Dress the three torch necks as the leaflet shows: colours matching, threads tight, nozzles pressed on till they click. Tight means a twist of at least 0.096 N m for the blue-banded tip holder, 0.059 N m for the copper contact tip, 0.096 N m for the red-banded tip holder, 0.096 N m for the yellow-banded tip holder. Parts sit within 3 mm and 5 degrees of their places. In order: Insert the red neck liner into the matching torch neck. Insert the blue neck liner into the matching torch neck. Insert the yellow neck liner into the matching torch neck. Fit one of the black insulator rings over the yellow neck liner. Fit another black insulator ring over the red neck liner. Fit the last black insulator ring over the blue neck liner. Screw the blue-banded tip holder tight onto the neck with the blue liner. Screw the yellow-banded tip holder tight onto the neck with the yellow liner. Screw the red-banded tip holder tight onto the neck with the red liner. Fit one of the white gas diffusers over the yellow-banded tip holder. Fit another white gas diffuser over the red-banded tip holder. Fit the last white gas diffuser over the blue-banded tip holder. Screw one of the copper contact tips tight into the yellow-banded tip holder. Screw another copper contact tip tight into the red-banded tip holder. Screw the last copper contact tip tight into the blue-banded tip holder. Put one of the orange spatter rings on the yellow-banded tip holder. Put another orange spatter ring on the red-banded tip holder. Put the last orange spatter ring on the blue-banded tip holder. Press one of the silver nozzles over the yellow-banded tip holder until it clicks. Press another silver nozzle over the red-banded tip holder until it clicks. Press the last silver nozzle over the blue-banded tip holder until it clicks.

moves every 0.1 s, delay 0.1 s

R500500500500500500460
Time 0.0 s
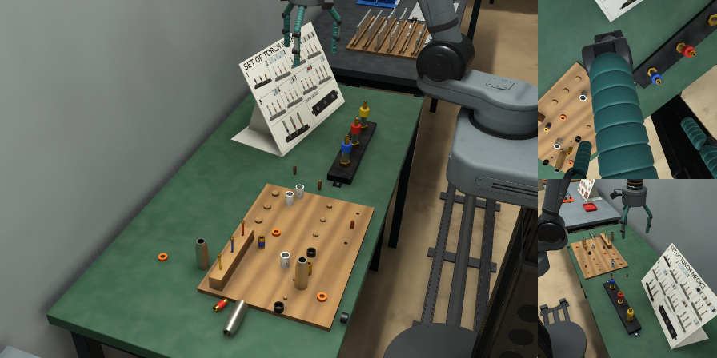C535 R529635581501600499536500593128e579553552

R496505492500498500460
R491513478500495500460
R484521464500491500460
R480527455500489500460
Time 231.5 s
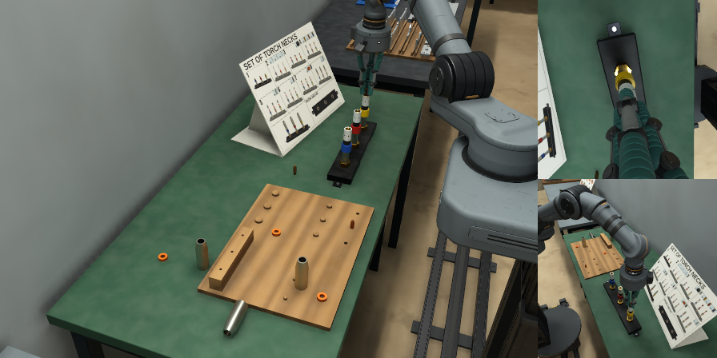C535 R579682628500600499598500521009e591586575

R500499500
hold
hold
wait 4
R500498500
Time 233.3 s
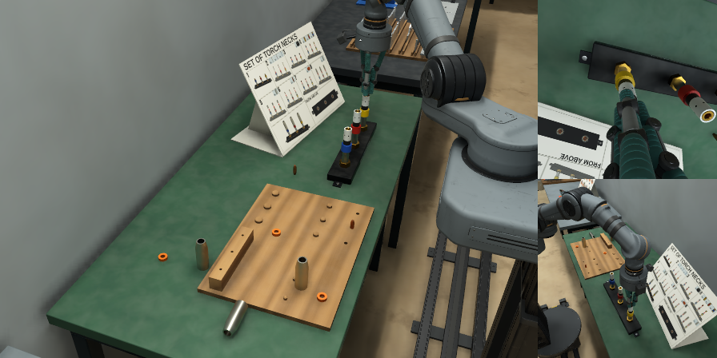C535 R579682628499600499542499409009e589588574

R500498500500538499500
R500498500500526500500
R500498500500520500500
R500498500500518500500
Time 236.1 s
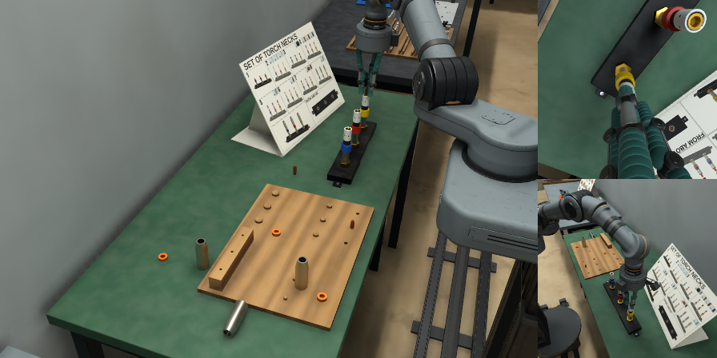C535 R579683628500600499447499415018e587591572

hold
hold
R500482500500500500506
R498467498500496500500
R491471490500479500500
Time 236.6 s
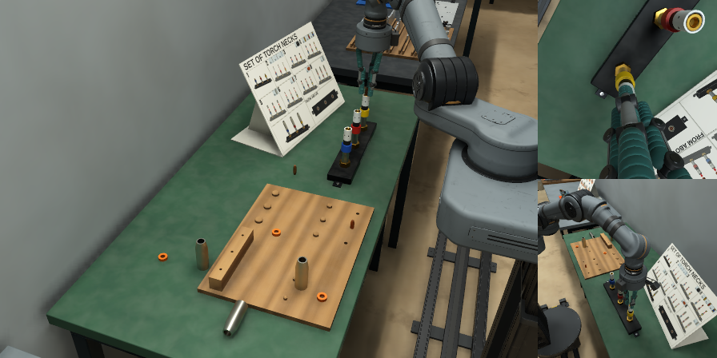C535 R579678628500600500448499415021e587587571

R482486481500461499500
R475501476500450499500
R473511474500446500500
R474516474499444500500
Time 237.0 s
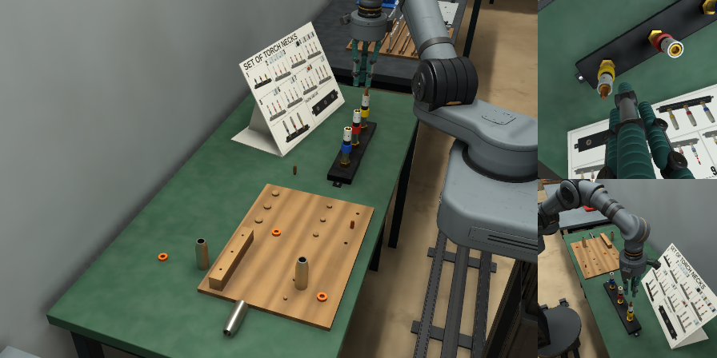C535 R570674619500600500507500400024e581579564

R474517474499444500500
R473517474499443500500
R473517474500444500500
R474517473500444500500
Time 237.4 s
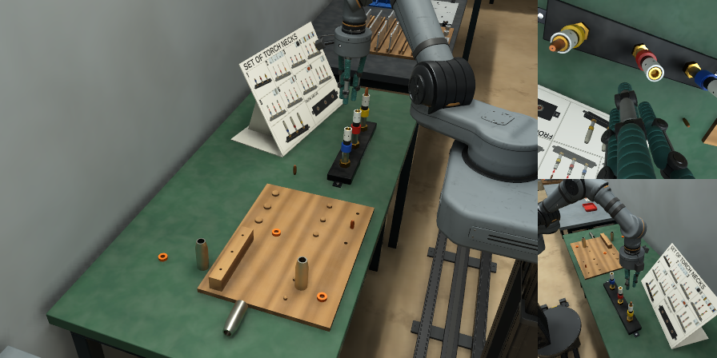C535 R559681608500600499580500440024e574577559

R474517473500444500500
R473516474500444500500
R473516474499444500500
R473517473499443500500
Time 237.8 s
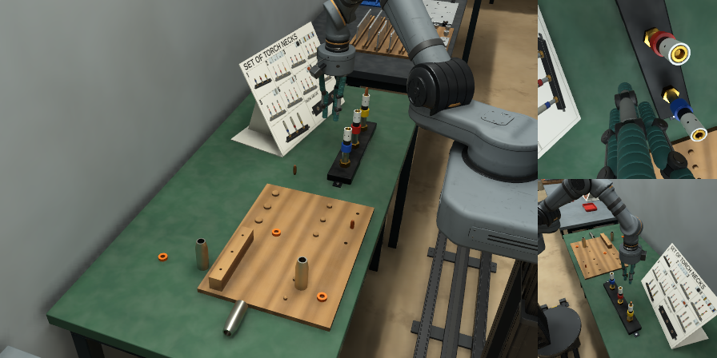C535 R547689596500600500598500522024e566576555

R474517474499444500500
R474517474500444500500
R474517473500444501500
R474518473499445501500
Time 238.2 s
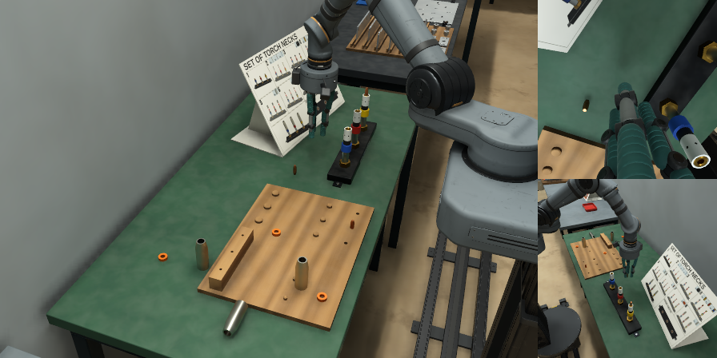C535 R536696584501600500546500589024e557578552

R475519475499447500500
R478520479500454500500
R482519483500463500500
R491512490500479501500
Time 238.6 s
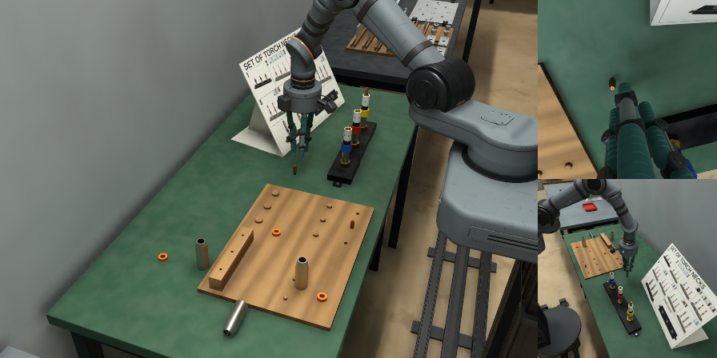C535 R525705574501600500473501596024e548584549

hold
hold
hold
R500510501
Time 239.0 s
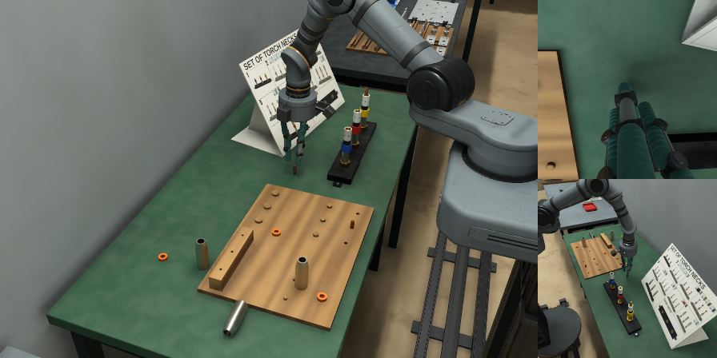C535 R524707572500600500462500592024e548584549

R500520501499501499500
R500521501
R499517501
R500509500
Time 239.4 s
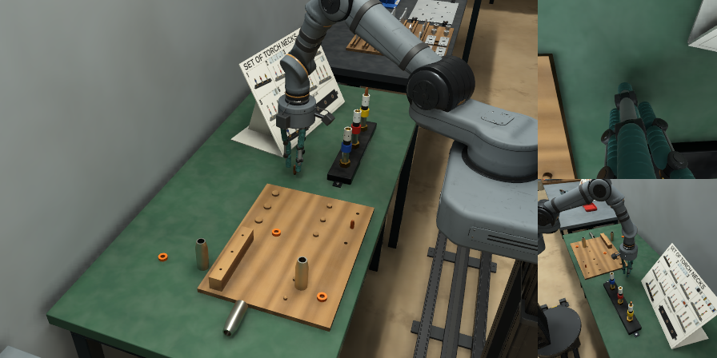C535 R524714573501600498463502593024e546591552

R500503499501500501476
hold
R500500500500500500500
hold
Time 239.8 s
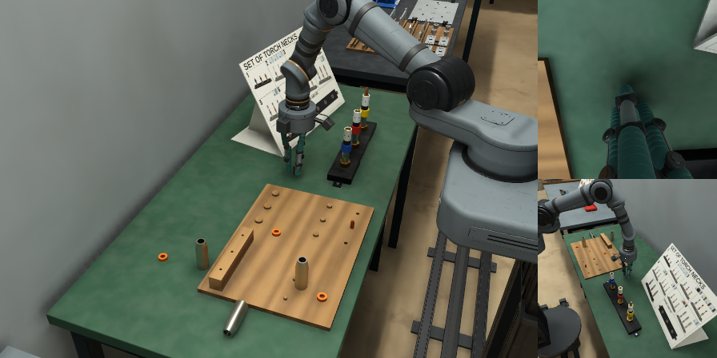C535 R524716572500600499463501593012e546591552

hold
hold
hold
hold
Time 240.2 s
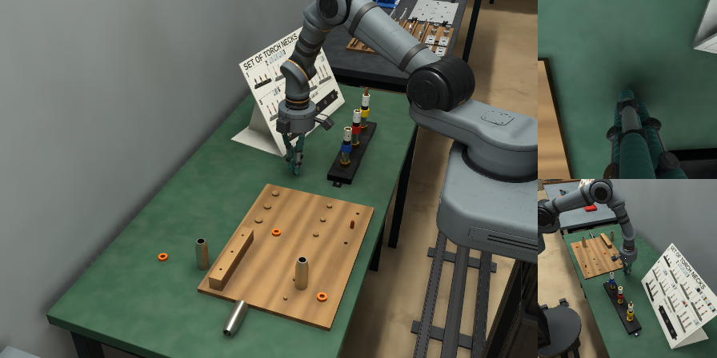C535 R524716572501600499463501593009e546591552

R503483502500498500500
R509467506500494500500
R524460515500485500500
R538460523499476500500
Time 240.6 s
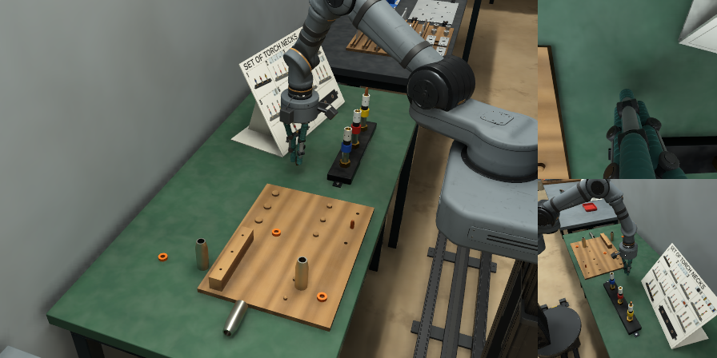C535 R529704576500600500452500588008e552582551

R546460529499471499500
R548461530499470499500
R547462530500470499500
R546462529500469499500
